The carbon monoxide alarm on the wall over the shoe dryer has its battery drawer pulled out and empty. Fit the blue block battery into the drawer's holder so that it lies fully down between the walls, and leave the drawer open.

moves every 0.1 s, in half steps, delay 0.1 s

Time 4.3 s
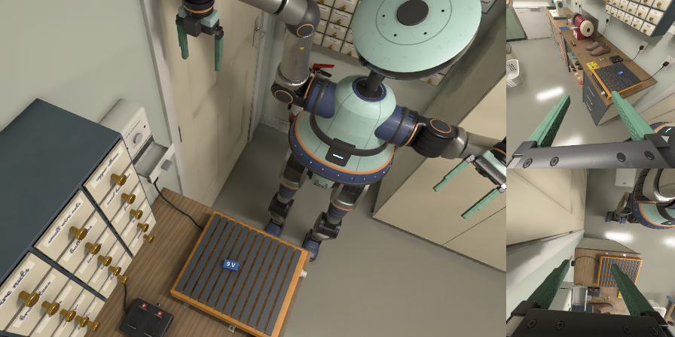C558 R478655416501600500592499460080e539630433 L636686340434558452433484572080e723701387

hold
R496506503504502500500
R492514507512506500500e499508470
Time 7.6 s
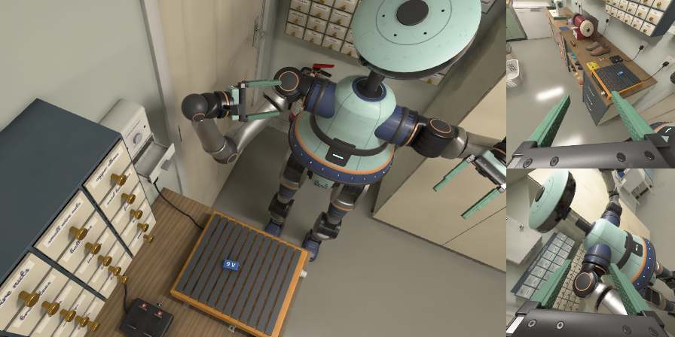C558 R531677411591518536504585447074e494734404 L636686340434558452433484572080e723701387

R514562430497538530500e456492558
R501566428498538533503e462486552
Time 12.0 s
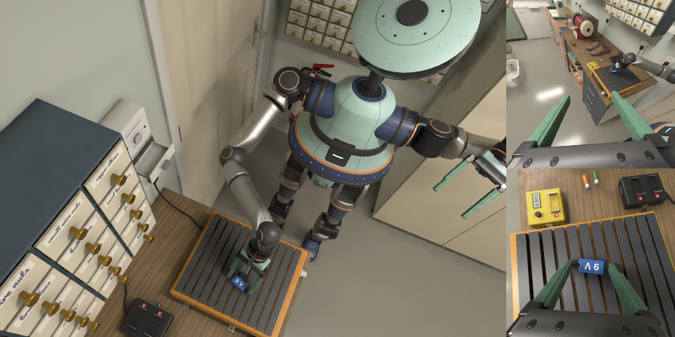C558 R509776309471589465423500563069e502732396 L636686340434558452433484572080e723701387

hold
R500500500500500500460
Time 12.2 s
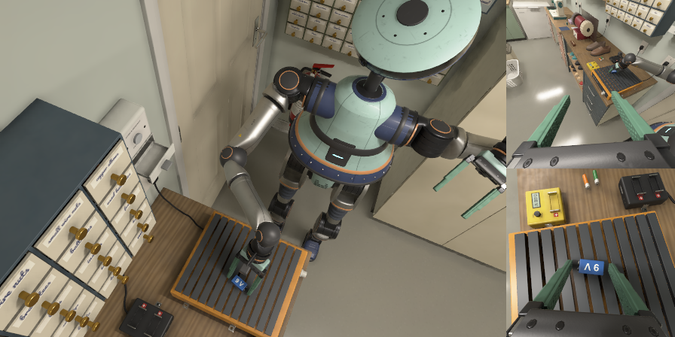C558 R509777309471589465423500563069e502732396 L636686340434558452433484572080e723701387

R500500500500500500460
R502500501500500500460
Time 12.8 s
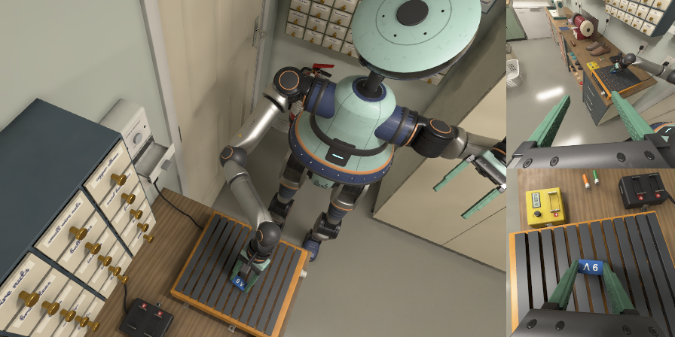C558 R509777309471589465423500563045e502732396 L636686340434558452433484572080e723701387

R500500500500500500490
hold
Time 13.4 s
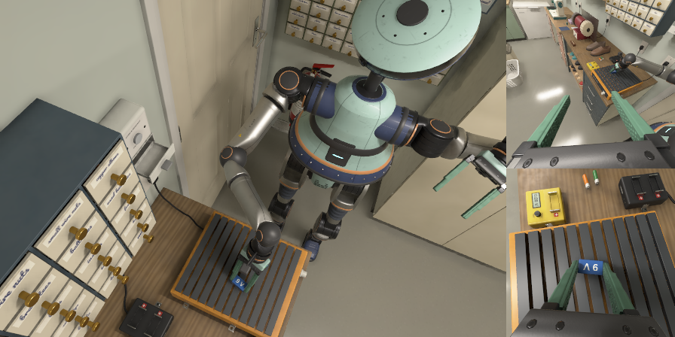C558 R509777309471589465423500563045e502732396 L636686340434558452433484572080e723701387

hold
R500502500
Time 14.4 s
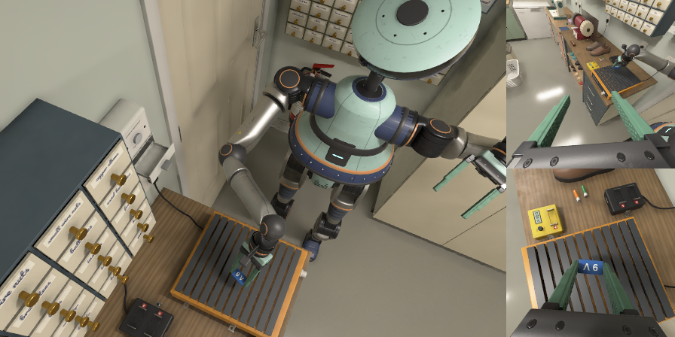C558 R508761311467589469432500574045e501725393 L636686340434558452433484572080e723701387

R487434516502520501500e491446491
R492458510500514500500e494460494
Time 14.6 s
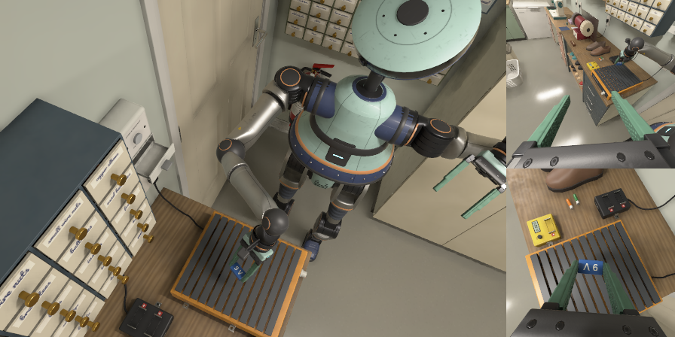C558 R506752313464589472439500579045e499718392 L636686340434558452433484572080e723701387

R495478504e497478496
R499492502500502500500e498490499
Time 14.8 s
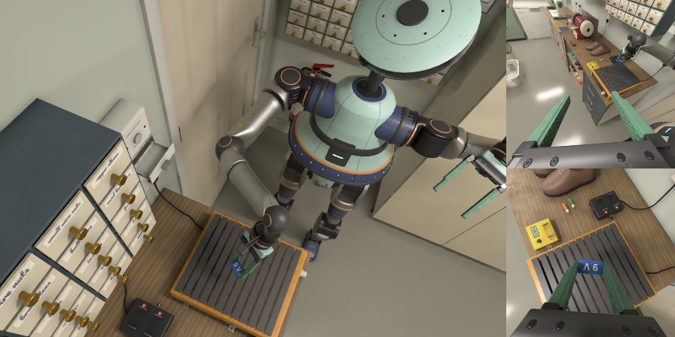C558 R506749313463589474442500581045e499714391 L636686340434558452433484572080e723701387

hold
hold
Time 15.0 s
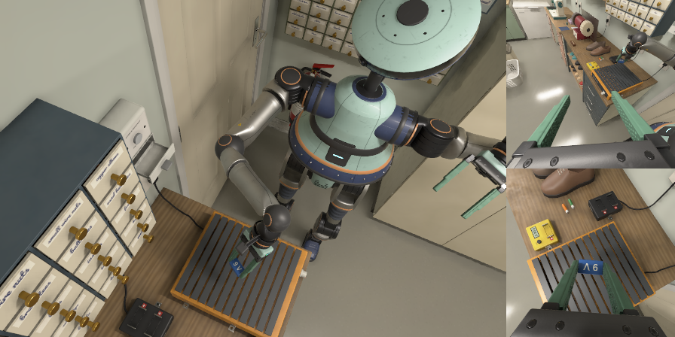C558 R505748314463589474443500582045e499713391 L636686340434558452433484572080e723701387

R499476502500504500500
R494450506500508500500e501466494
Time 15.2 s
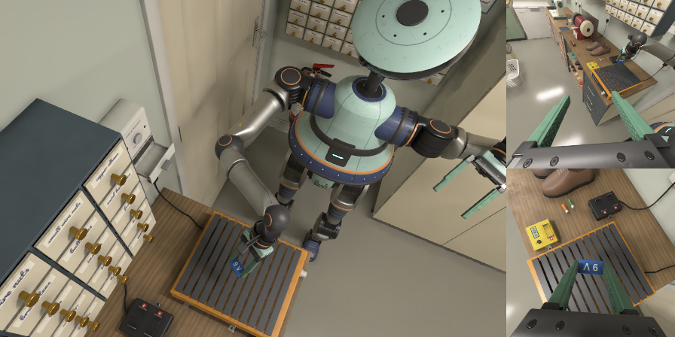C558 R505748314463589474443500582045e498712391 L636686340434558452433484572080e723701387

R491426513500518500500e497436496
R483414523500526500500e495412502
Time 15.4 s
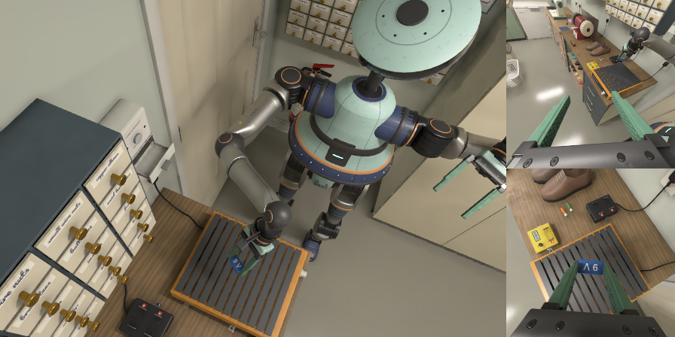C558 R505741315461589476447500585045e499709391 L636686340434558452433484572080e723701387

R475406532501530498500e495408509
R471404541501532498500e496408516
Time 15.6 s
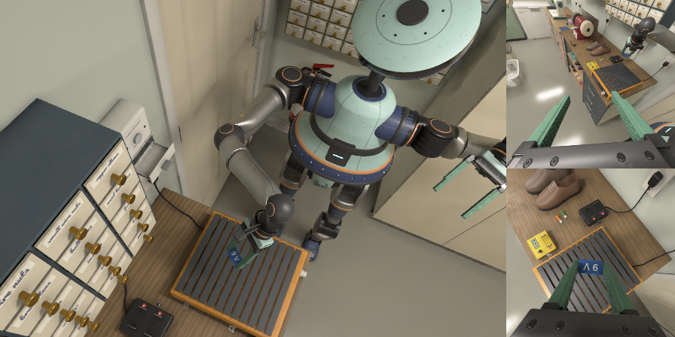C558 R503731317459589480456500590045e498700391 L636686340434558452433484572080e723701387

R465410547502532501500e496412523
R460412551502534501500e498414529
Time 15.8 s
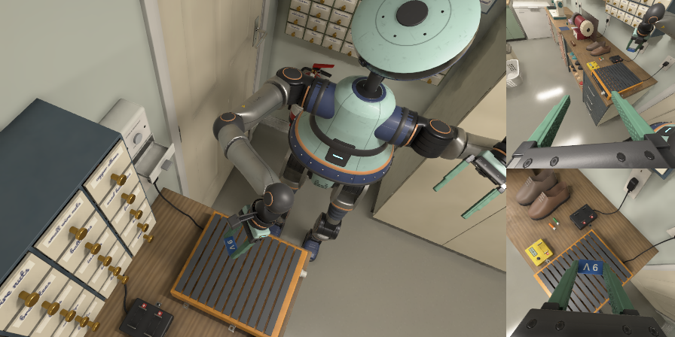C558 R499720322457589485467500595045e497690392 L636686340434558452433484572080e723702387

R457416554500534500500e498422533
R454418554500532500500e500424537
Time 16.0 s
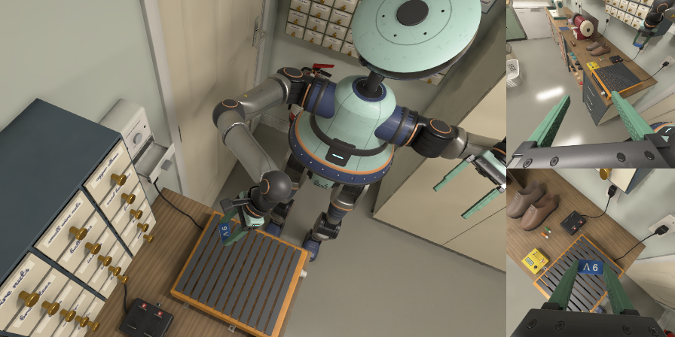C558 R495711328456589491480500598045e497681395 L636686340434558452433484572080e723701387

R452424558502532501500e503430540
R448426560500534500500e506434542
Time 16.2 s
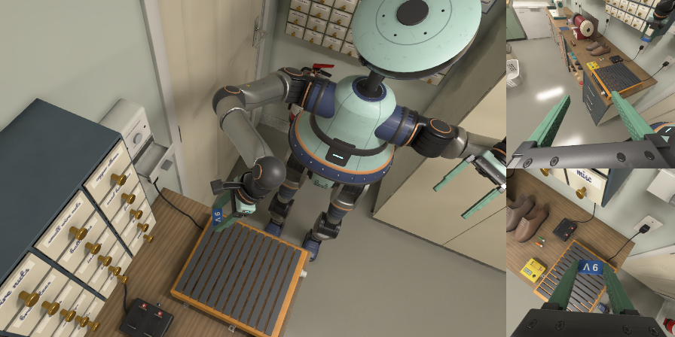C558 R490702334455589496492500600045e497672399 L636686340434558452433484572080e723701387

R446430561500532500500e509440542
R442434564502532501500e512446541
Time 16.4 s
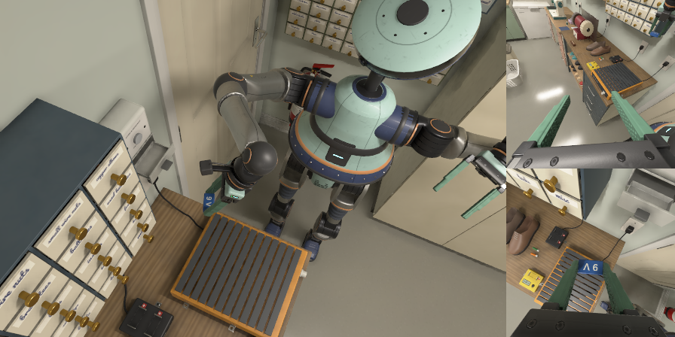C558 R484694340455589502505500600045e497665404 L636686340434558452433484572080e723701387

R436440565502532501500e512452536
R433446563500532500500e514460533
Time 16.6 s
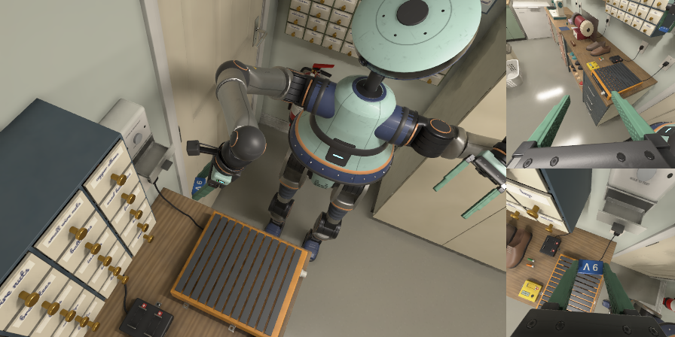C558 R479689346455589506513500599045e499659409 L636686340434558452433484572080e723701387

R431456558500530500500e511474522
R430466553499528502500e504486514
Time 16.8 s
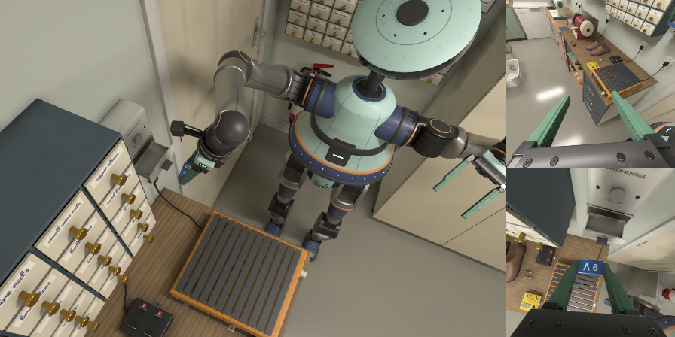C558 R472683353457589512525500597045e500655412 L636686340434558452433484572080e723701387

R442482539501520503500e498496508
R459492525502510501500
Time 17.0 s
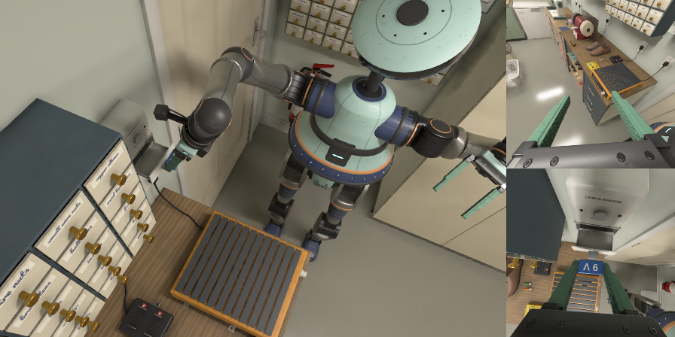C558 R464679359458590516536500593045e500653414 L636686340434558452433484572080e723701387

R478498511
hold
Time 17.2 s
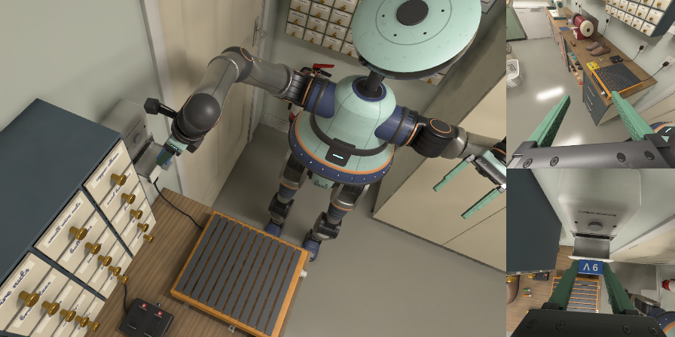C558 R459678362459589518540500592045e500653414 L636686340434558452433484572080e723701387

hold
hold
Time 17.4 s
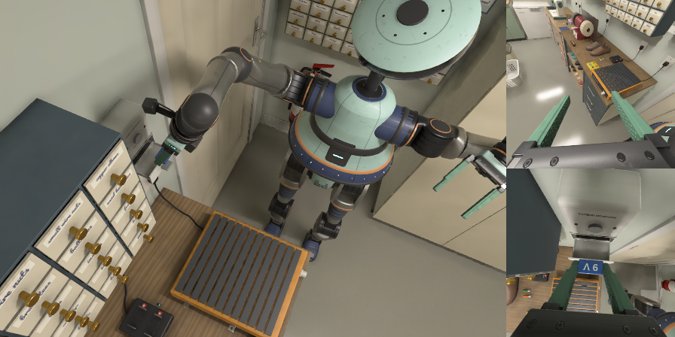C558 R459679362459589518540499592045e500653414 L636686340434558452433484572080e723701387

hold
R484504507
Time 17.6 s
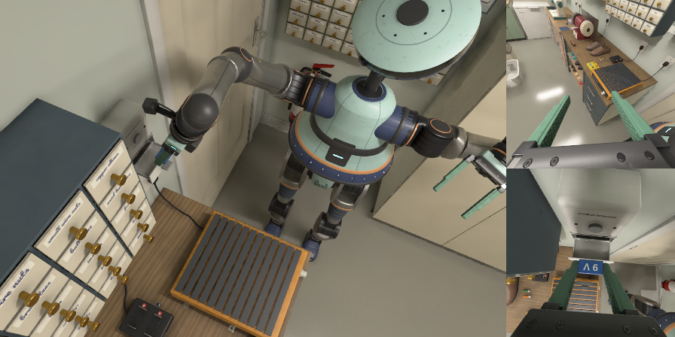C558 R459679362459589518540499592045e500653414 L636686340434558452433484572080e723701387

R468510517
R457520520
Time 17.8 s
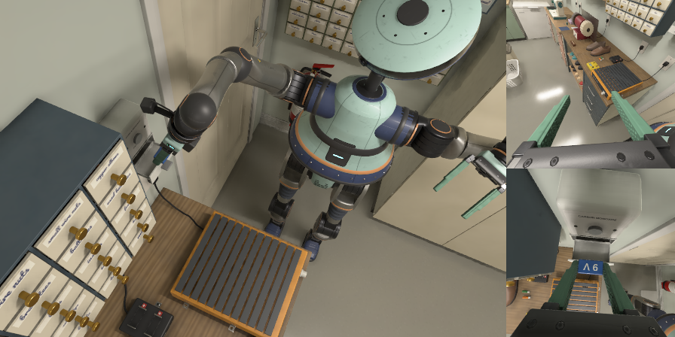C558 R456679363459589519540499592045e499654415 L636686340434558452433484572080e723701387

R457530520499498502500
R466542516
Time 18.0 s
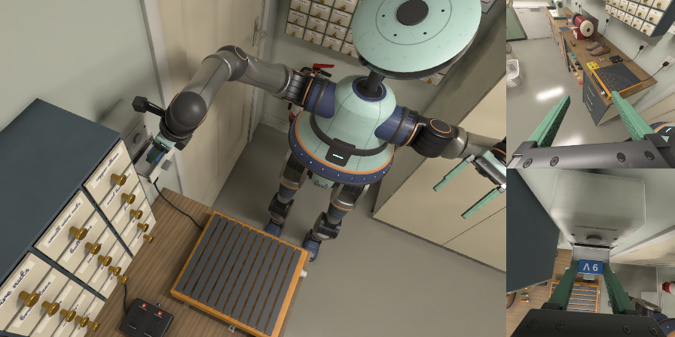C558 R452682366459589518540499592045e496655417 L636686340434558452433484572080e723701387

R482546508
R491540504
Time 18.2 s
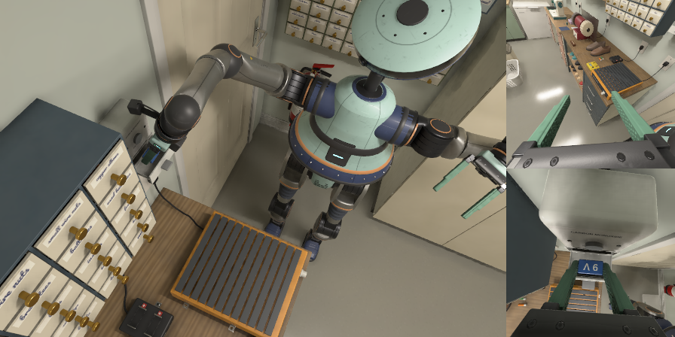C558 R449685367458589518539500592045e493656420 L636686340434558452433484572080e723701387

R497530501
R500522500
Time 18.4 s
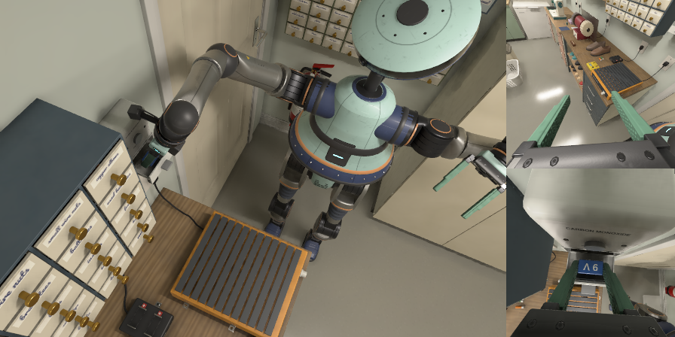C558 R448691367458589518539500592045e491658422 L636686340434558452433484572080e723701387

R500518500
R500510500
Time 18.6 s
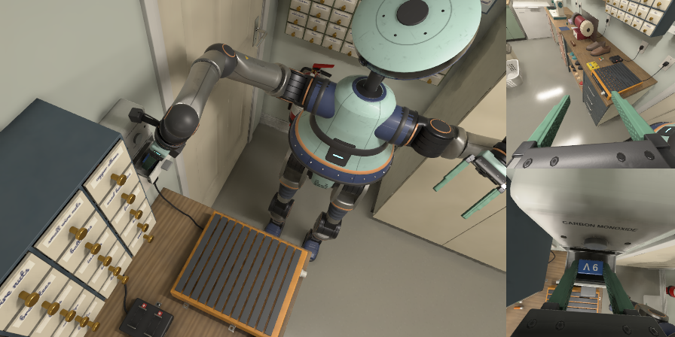C558 R448693367458589518539500592045e489659423 L636686340434558452433484572080e723701387

hold
hold
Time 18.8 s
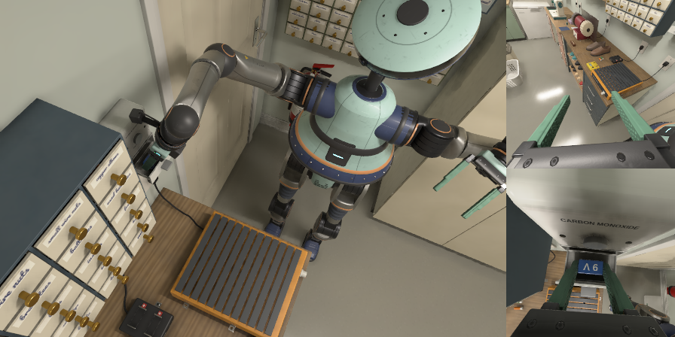C558 R448693367458589518539500592045e489659423 L636686340434558452433484572080e723701387

R500504500501500498516
hold
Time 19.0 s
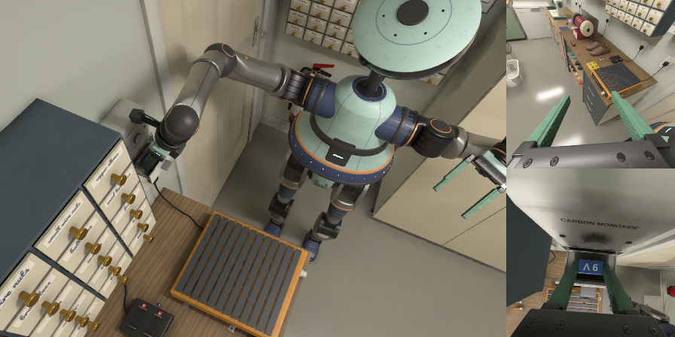C558 R448693367458589518539500592045e489659423 L636686340434558452433484572080e723701387

hold
hold
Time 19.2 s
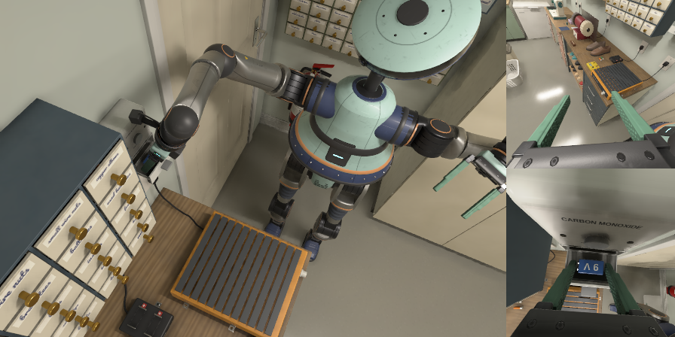C558 R448694367458589518539500592055e489659423 L636686340434558452433484572080e723701387

hold
hold
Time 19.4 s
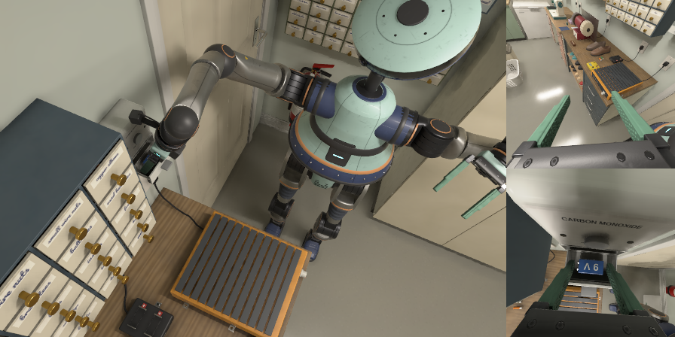C558 R448694367458589518539500592061e489659423 L636686340434558452433484572080e723701387

R505492498
R512474495
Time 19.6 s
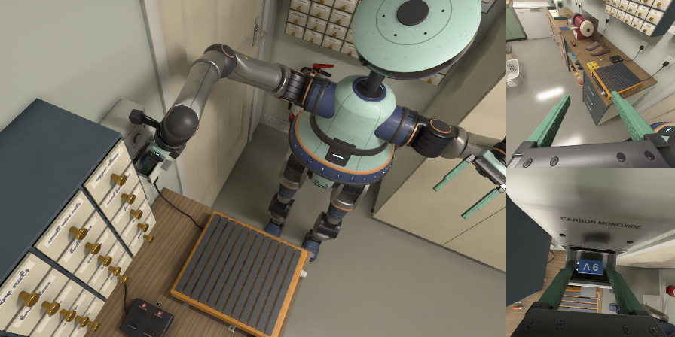C558 R448694367458589518539500592061e489659423 L636686340434558451433484572080e723701387

R531454485497500501519
R555444475495500502500
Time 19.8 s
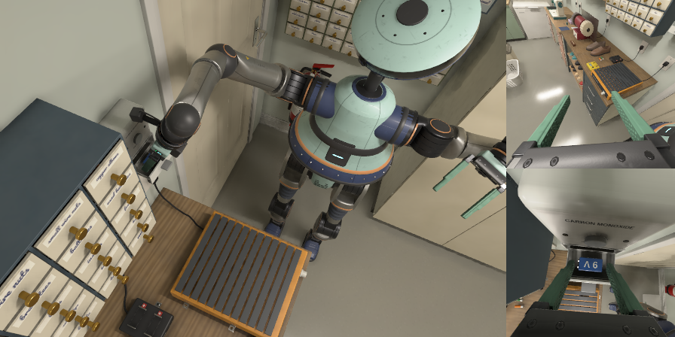C558 R450690367458589518539500592062e490658422 L635686340434558451433484572080e723701387

R575448468494500503500
R585462462494500503500
